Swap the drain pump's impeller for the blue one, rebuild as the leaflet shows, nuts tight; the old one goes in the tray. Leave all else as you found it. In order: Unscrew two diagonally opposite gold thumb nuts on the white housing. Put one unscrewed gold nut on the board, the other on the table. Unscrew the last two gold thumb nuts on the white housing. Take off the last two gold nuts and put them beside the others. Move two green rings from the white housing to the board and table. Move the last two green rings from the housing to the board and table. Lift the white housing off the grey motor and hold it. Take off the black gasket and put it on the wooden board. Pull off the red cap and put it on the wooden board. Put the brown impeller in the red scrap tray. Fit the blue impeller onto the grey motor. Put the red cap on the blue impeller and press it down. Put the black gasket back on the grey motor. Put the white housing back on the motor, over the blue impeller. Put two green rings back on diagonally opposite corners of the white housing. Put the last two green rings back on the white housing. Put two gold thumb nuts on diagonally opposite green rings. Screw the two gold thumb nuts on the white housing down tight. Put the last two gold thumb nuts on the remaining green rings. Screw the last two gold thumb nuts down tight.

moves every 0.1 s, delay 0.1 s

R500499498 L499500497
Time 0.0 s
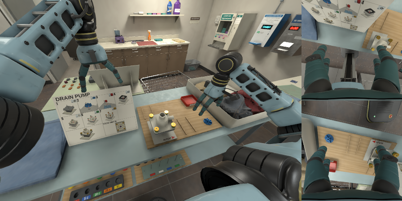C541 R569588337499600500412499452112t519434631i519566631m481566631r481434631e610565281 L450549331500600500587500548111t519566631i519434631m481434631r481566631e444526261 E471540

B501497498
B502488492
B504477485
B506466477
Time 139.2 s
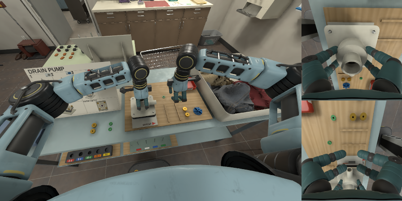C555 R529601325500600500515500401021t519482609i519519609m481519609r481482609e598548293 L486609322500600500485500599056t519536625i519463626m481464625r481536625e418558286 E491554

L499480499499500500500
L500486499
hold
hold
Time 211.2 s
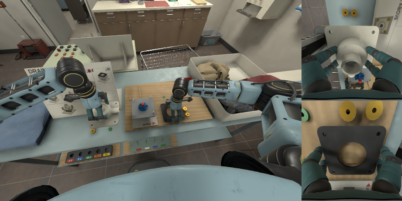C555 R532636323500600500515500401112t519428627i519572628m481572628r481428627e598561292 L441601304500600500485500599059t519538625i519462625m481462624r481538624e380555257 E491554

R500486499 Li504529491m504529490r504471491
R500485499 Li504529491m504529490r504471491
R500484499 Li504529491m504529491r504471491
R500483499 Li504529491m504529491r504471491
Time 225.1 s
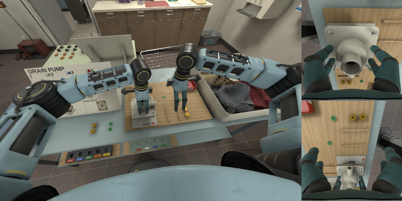C555 R529601325500600500515500401112t519420622i519580622m481580622r481420622e598548293 L486613321497600499485500599086t519552631i519449632m481449632r481551632e420559287 E491554

Li500499500
hold
L499498499
L499490499
L499482499
L499475499
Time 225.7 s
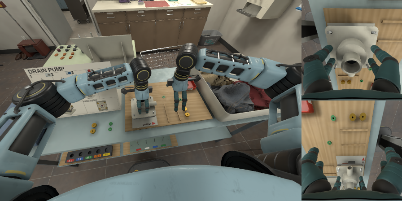C555 R529601325500600500515500401112t519420622i519580622m481580622r481420622e598548293 L486611322497600499485500599087t519552631i519448631m481448632r481551632e419559287 E491554

L500475499
L500482499
L500490499
hold
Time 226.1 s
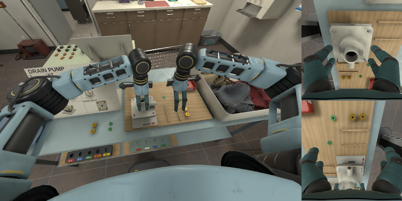C555 R529601325500600500515500401112t519420622i519580622m481580622r481420622e598548294 L486604322497600499485500599087t519552631i519448631m481448632r481551632e420555287 E491554

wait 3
Rt500502502i500498502m500498502r500502502
Rt500506505i500494505m500493505r500506505
Rt500511507i500489507m500489507r500511507
Rt500512507i500488507m500488507r500512507
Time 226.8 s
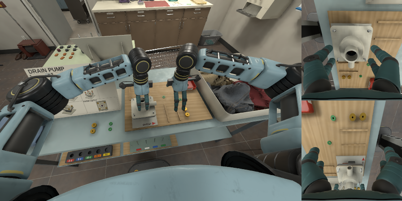C555 R529601325500600500515500401112t519422624i519578624m481578624r481422624e598548293 L486603322497600499485500599087t519552631i519448631m481448632r481551632e420555288 E491554

Rm500491505r500509505
hold
hold
hold
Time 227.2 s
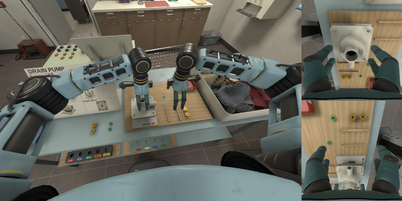C555 R529601325500600500515500401112t519434631i519567631m481567631r481433631e598548293 L486603322497600499485500599087t519552631i519448631m481448632r481551632e420555288 E491554

R501500502500508500500t500506500i500493500m500493500r500507500 L493495495500491500500t500495500i500505500m500504500r500496500
R504502506500517500500t500512500i500488500m500487500r500512500 L484493489501480500500t500489494i500511494m500510495r500490494
R509504514500530500500t500512500i500488500m500488500r500512500 L468495479501466499500t500489492i500511493m500510494r500489493e465501487
R514507521500539500500t500511500i500489500m500488500r500512500 L453502470501456499500t500484484i500515485m500513486r500486486e450504478
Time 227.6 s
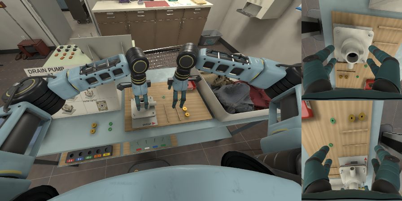C555 R530602327500600499503499400100t519443631i519558631m481558631r481442631e598548293 L483602320497600499471500596073t519544629i519455629m481455630r481545629e417555287 E491554

R519512528500547500500t500511500i500489500m500488500r500512500 L440511464501449499500t500485485i500516484m500516484r500484484
R523518533500552500500t500511495i500489497m500488495r500512496 L434520460501446499500t499488488i500513487m500513486r500487487
R526524536501555500500t500511489i500489492m500488489r500511490 L434528459500446499500t499491492i500509490m500510489r500491490
R528529537501555499500t500517482i500486485m500483482r500516483e497508502 L436535459499448499500t500492496i500508494m500508493r500492494
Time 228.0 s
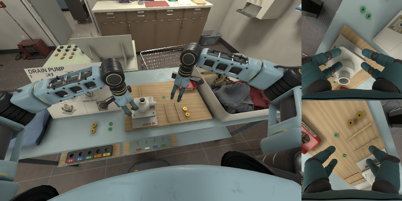C555 R537606337499600499450498414072t519457629i519545630m481544629r481456630e599550293 L464606308500600501423499563038t519527612i519472613m481471614r481528614e399557277 E491554

R527539535501554499500t500514485i500484483m500486484r500515484e494511504 L441544461499450500500t500495498i500508497m500508496r500492496
R525547533501552499500t500511489i500487486m500489488r500512487e492513505 L447552463499453500500t500496500i500503499m500503499r500498499
R518552525501543500500t500509494i500491490m500491492r500509491 L459556470499460500500t500499500i500502500m500503500r500498500
R513550518501532500500t500509497i500492494m500492496r500508495 L471556477499469500500t500495497i500506496m500507496r500493496
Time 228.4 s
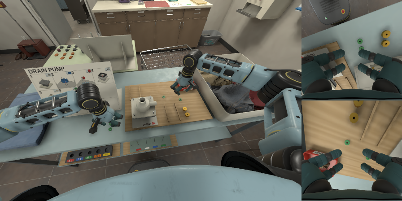C555 R546620349499600499408499461039t519474611i519528613m481527612r481473612e598554294 L444622295500600501400500510025t519520609i519479609m481478609r481522609e381562257 E491554

R507541509501520500500t500503499i500491497m500492498r500508498 L484546486500480500500t500499500i500503500m500503500r500497500
R504530503502511500500t500503499i500497499r500504499 L493534492500489500500t500495497i500507496m500507496r500493496
R501517499m500499499r500501499 L498519496500495500500t500501501i500499501m500499501r500501501
Rt500505498i500495497m500495497r500505497
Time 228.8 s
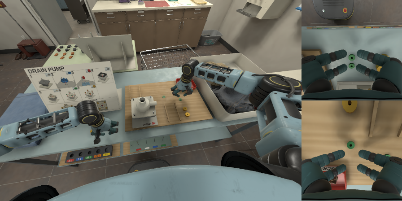C555 R548633353499600499401499484025t519480609i519521609m481519609r481480609e595559295 L438637290500600500401500486016t519516607i519484607m481484607r481516607e378566247 E491554

Rt500501500i500497500m500499500r500502500
R500499499500500500500t500503498i500494497m500494497r500506497 Lt500501501
Rt500499501i500500501m500501501r500499501 Li500500501m500500501
Lm500500501
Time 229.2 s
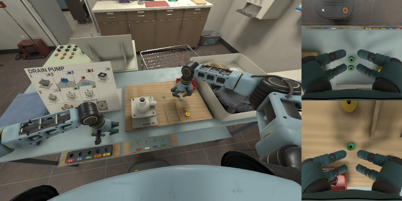C555 R548634353499600500401499485018t519483608i519517607m481516607r481484607e595560295 L438638290500600500401500485021t519518609i519481608m481482608r481519609e378567247 E491554

R500501499m500503502 L500500500
R501507499r500499501 L500506502
R502513499 L500512503
R502516499 L500516503
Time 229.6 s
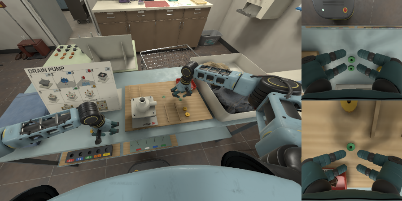C555 R548636353499600500401499485021t519482609i519518609m481518609r481482608e595560295 L438639291500600500401500485020t519518609i519482609m481481609r481519609e378567247 E491554

R501515499 L500515502
R500512499 L500512500
R500508499 L500508500
R500505499 L500504499
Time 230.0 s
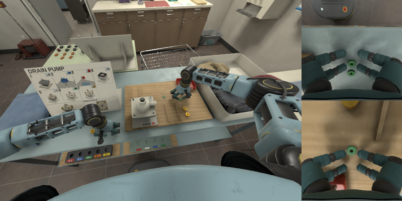C555 R549641353499600500401499485021t519482609i519518609m481518609r481482609e594562295 L438644291500600500401500485020t519518609i519482609m481481609r481519609e379569248 E491554

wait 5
R501500499
hold
hold
R500500499500500499500t500505500i500495500m500495500r500505500 Lt500495500i500505500m500505500r500496501
L501500498
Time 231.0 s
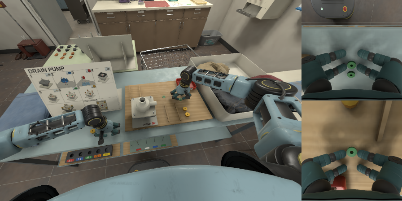C555 R549642353499600500401499485021t519482609i519518609m481519609r481482609e594563295 L438645292500600500401500485020t519518609i519482609m481481609r481519609e379570248 E491554

Rt500505500 Lt500495500i500505500m500505500r500495500
Rt500499500i500501500m500495500r500505500 Lt500495500i500505500m500500499r500500499
Rm500495500r500505500 Lt500495500i500505500m500499500r500501500
Lt500495500i500505500
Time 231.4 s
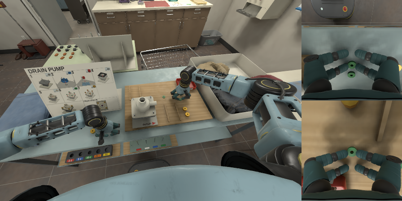C555 R549642353500600500401500485015t519485609i519516609m481514609r481487609e593563296 L439645291500600500401500485009t519512609i519487609m481485610r481516609e379570248 E491554

Rm500495500r500505500 Lt500495500i500505500
Rm500495500r500505500 Lt500495500i500505500
Rm500495500 Lt500500499i500500499m500501499r500499499
Rt500501499i500499499m500500499r500500499 Lt500500498i500502498m500504498r500496498
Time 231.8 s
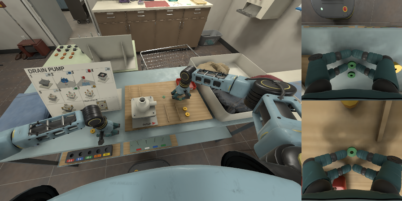C555 R549642353500600500401500485017t519484609i519517609m481508609r481492609e593563296 L439645291500600500401500485000t519506609i519493609m481484609r481517609e379570248 E491554

Rt500503499i500496498m500498498r500502498
Rm500498497r500502497 Lt500498499m500504498
Rm500497498r500503498 Li500502498r500496498
Rt500502499i500496499 Li500503498m500504498
R500498499 L500498499m500503499
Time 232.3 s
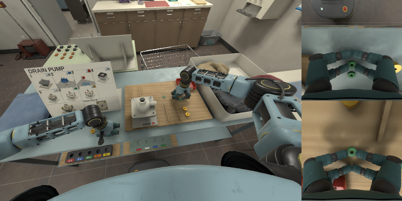C555 R549642353500600500401500485014t519485608i519515608m481506608r481494608e593563296 L439645291500600500401500485000t519506608i519493608m481487607r481514607e379570248 E491554

R500496498t500502499 L500496499
R500494498 L500494500t500498499r500497499e499495502
R501491498r500503499 L500491499
R501489499m500497499 L501489499
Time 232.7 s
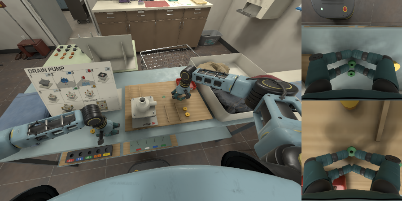C555 R549641352500600500401500485011t519486608i519513608m481506608r481494608e594563295 L439644291500600500401500485000t519506608i519494608m481487608r481514608e379569248 E491554

R500489500 L501489498
R500489500t500502499m500497498 L500489499
R500489499 L499490499
R500492499i500497499 L500492499
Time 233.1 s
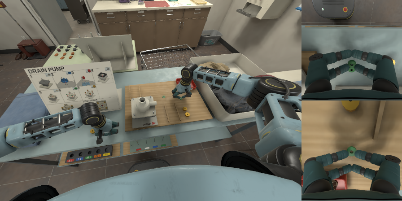C555 R549637353500600500401500485011t519487608i519513608m481506608r481494608e594561295 L439640291500600500401500485000t519506608i519494608m481487608r481514608e378568248 E491554

Rm500497498r500503498 L500496499
Ri500497498
hold
hold
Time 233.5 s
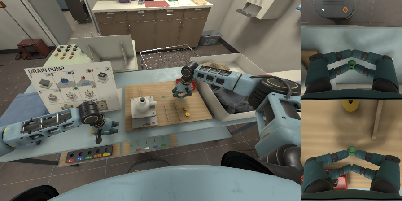C555 R549636353500600500401500485011t519487608i519513608m481506608r481494608e595561295 L439639291500600500401500485000t519506608i519494608m481487608r481514608e378567248 E491554

R500491498500501500500 L501491499501501500500
R498482497500502500500 L502482499501502500500
R492471496500506500500 L506470501500506500500
R484464494500510500500 L512462502500510500500
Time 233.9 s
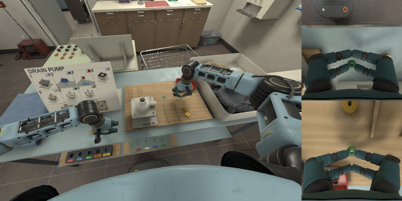C555 R548632352500600500401500486011t519487608i519513608m481506608r481494608e595560295 L439635291500600501401500486000t519506608i519494608m481487608r481514608e378566248 E491554

R471459492500515500500e492485508 L521457507500515500500
R460459489500519500500e487485511 L528456510500519500500
R450464486500521500500e479488515 L535460513499522500500
R445471485500522500500e473492517 L538465513499523500500
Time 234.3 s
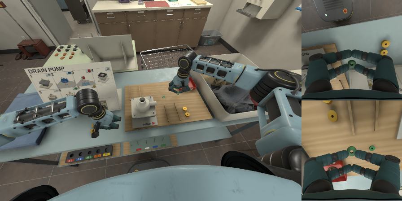C555 R538619349500600501400500505011t519487608i519513608m481506608r481494608e594555297 L446621294501600501400501504000t519506608i519493608m481487608r481514608e380563254 E491554

R444477485500523501500e470494517 L540472512500523500500
R444481485500523501500 L540477512500523500500
R445484484500523501500 L539484511500523500500
R447489484500523501500 L538489510500523500500
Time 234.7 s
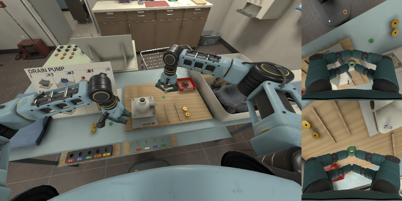C555 R519611344500600501405500532011t519487608i519513608m481506608r481494608e584553302 L460611299500600500405500532000t519506608i519493608m481487608r481514608e389562267 E491554

R453496485500521501500 L534495510501521500500
R462503488500519500500 L528501508501518500500
R474509492500514500500 L519508505501514499500
R485513496500509501500 L511512502501510499500
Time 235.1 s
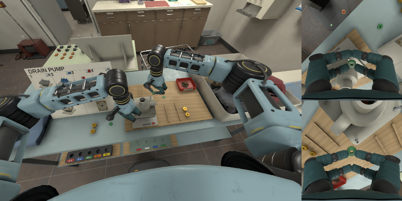C555 R503610340500600501416500554011t519487608i519513608m481506608r481494608e573553306 L471610302500600500416500554000t519506608i519493608m481487608r481514608e399561276 E491554

R494513498500505501500 L504513500
R498512498 L502511499
hold
R500504499 L500503499500500500500
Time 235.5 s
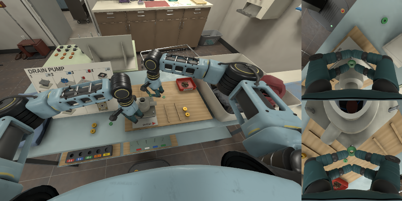C555 R500614339500600500419500559011t519487608i519513608m481506608r481494608e569556307 L473614303500600500419500559000t519506608i519493608m481487608r481514608e401563277 E491554

hold
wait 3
R501500500 L500500499
R501501500 L500502499
R501502499 L500503499
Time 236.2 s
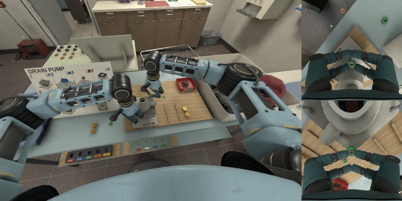C555 R500615339500600500419499559011t519487608i519513608m481506608r481494608e569556307 L473615303500600500419500559000t519506608i519493608m481487608r481514608e401564277 E491554

R500503499 L500505499
R500504499 L500505499
R500503499
hold
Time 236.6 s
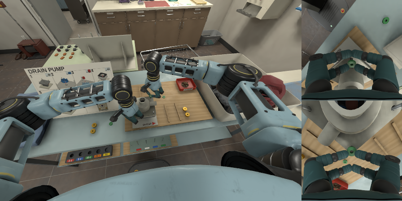C555 R501616340500600500419500559011t519487608i519513608m481506608r481494608e569557307 L473617303500600500419500559000t519506608i519493608m481487608r481514608e401564277 E491554

hold
hold
R500505498 L500506499
R500509498e499501500 L500511499
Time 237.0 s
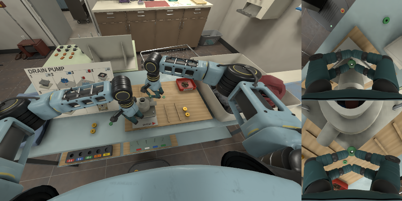C555 R501617340500600500419500559011t519487608i519513608m481506608r481494608e569557307 L473617303500600500419500559000t519506608i519493608m481487608r481514608e401564277 E491554

R500511498 L500511498e499502499
R500508499t500501500i500496497 L500507498
L500503498
hold
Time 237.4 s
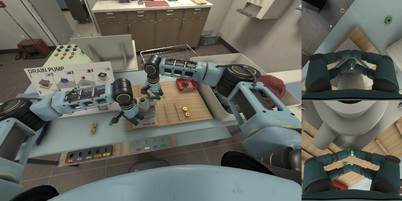C555 R501620339500600500419500559011t519487608i519513608m481506608r481494608e569557306 L473620303500600500419500559000t519506608i519493608m481487608r481514608e401565277 E491554

Rt500502499i500497499m500497498 Lm500503499
Li500502499m500503499
hold
Ri500498499m500498499r500502499
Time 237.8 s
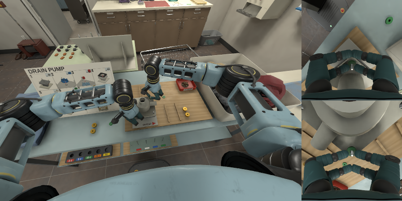C555 R500620340500600500419500559010t519487608i519513608m481506608r481494608e569558307 L473621303500600500419500559000t519506608i519494608m481488608r481513608e401565277 E491554

Rt500500499i500499499m500499499r500501499 Lt500502500i500499500m500500499r500499500
Rt500499500i500501500m500501500r500499500 Lt500508501i500493501m500497501r500503501
Rt500496500i500503500m500503500r500497500 Lt500512501i500488501m500494501r500505501
R501500499t500494500i500506500m500505499r500495499
Rt500495501i500507501m500510500r500490500
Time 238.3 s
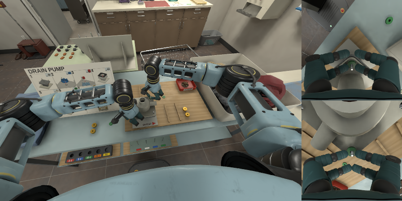C555 R500620339500600500419500559014t519484608i519515608m481508609r481492609e569558307 L473621303500600500419500559012t519515609i519486609m481485609r481516609e401565277 E491554

Rt500498501i500503501
Rm500507501r500493501
hold
hold
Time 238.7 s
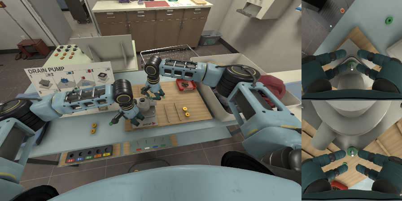C555 R501621340500600500419500559022t519481609i519519609m481517609r481483609e569558307 L473621303500600500419500559020t519518609i519482609m481482609r481518609e401565277 E491554

R500498499 L500498499
R500493499 L501492499
R500487500500498500500 L498484500500498500500
R506482502500491500500 L486481502500489500500
R514481505500482500500 L469483504500478500500
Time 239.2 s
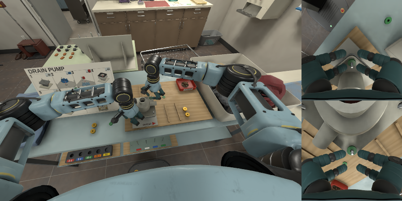C555 R501619340500600500419499559022t519481609i519519609m481518609r481482609e569557307 L472618303500600500419500559020t519518609i519482609m481482609r481518609e401564277 E491554

R528492510500471500500 L449495508500468500500
R539506515500462500500 L436509511500463500500
R544523517500458500500 L431525512500462500500
R542534517500459500500 L434536510500464501500
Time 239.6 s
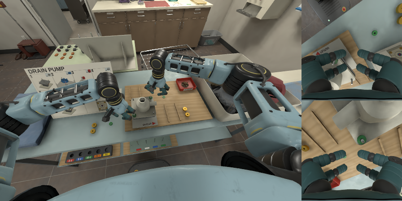C555 R509616343499600500405499533022t519481609i519519609m481518609r481482609e575556305 L458616305501600500405501530020t519518609i519482609m481482609r481518609e391563269 E491554

R533540513500467499500e511511494 L447544508500470501500
R523540508501476499500 L462546506500476501500
R512533503501486500500 L479541503500485501500
R505525500501493500500 L490531500500492500500
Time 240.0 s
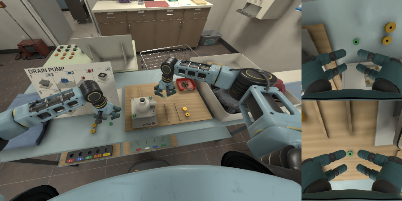C555 R521628348499600500400499491022t519481609i519519609m481518609r481482609e581559303 L439630309501600500400501492020t519518609i519482609m481482609r481518609e383566257 E491554

R502514499 L498518499501497500500
hold
R500501499
R500499499500500500500
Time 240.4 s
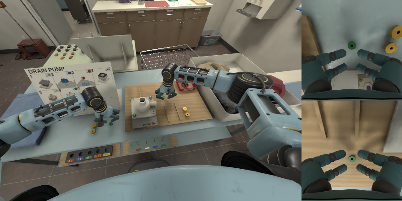C555 R522635349499600500401499485022t519481609i519519609m481518609r481482609e581562302 L436638309501600500401501485020t519518609i519482609m481482609r481518609e383569256 E491554

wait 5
L501500499
hold
hold
hold
R500506499 L500507498e502500503
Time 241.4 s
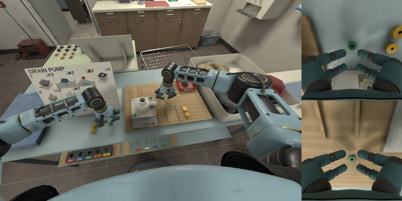C555 R522635349499600500401499485022t519481609i519519609m481518609r481482609e580562302 L436638309501600500401501485020t519518609i519482609m481482609r481518609e383569256 E491554

R499513499 L500514498
R499517499 L500517498
R500515499 L500515499
R501512499 L500511499
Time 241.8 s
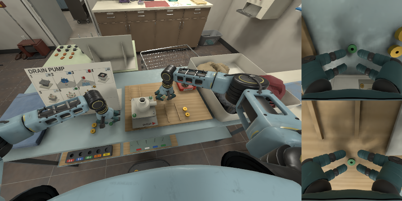C555 R522639349499600500401499485022t519481609i519519609m481518609r481482609e579564303 L436643309501600500401501485020t519518609i519482609m481482609r481518609e383569257 E491554

R501508499 L500508499
R501505499 L500504499
R500502499
hold
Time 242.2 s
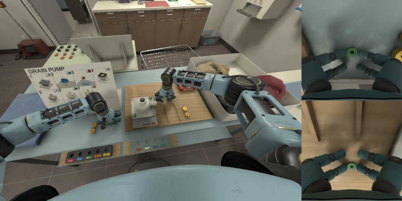C555 R522642349499600500401499485022t519481609i519519609m481518609r481482609e579565302 L436645309501600500401501485020t519518609i519482609m481482609r481518609e384571257 E491554

hold
Rt500505500i500495500m500495500r500505500 Lt500495500i500505500m500505500r500495500
R500501499 L499500500
Rt500505500i500495500m500495500r500505500 L499500500500499501500t500495500i500505500m500505500r500495500
Rt500505500i500495500m500501500r500499500 Lt500501500i500499500m500505500r500495500
